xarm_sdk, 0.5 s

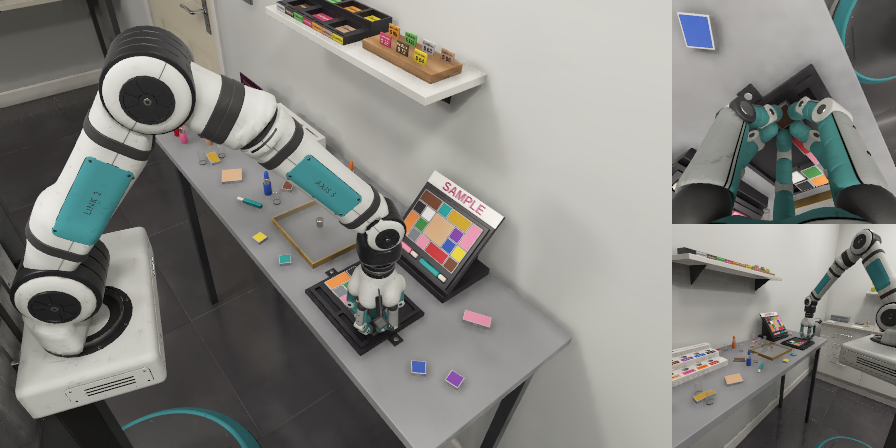R 553 -72 35, 1 -2 -100, -28 96 -2, 16, tips 0 -17 146, 19 -5 147, 9 12 145, -9 13 146, -15 -4 145. Base. Camera 278 -606 826, 25 70 -67, 94 -34 0
arm.set_servo_cartesian([553.2, -72.0, 35.3, -178.6, 0.2, -163.9])
arm.set_gripper_position(85)
arm.move_thumb(0.0, -16.8, 145.7)
arm.move_index(18.7, -5.3, 146.8)
arm.move_middle(8.6, 11.7, 144.5)
arm.move_ring(-9.4, 13.3, 145.8)
arm.move_little(-14.6, -4.1, 145.4)
base.move(0.0, 0.0, 0.0)

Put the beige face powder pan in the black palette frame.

arm.set_servo_cartesian([552.8, -72.1, 35.5, -178.6, 0.2, -163.9])
arm.set_gripper_position(171)
arm.move_thumb(0.0, -23.9, 146.6)
arm.move_index(22.6, -7.3, 146.6)
arm.move_middle(13.6, 18.7, 146.5)
arm.move_ring(-13.6, 19.4, 146.9)
arm.move_little(-22.8, -7.2, 146.4)
base.move(0.1, 0.0, 0.0)
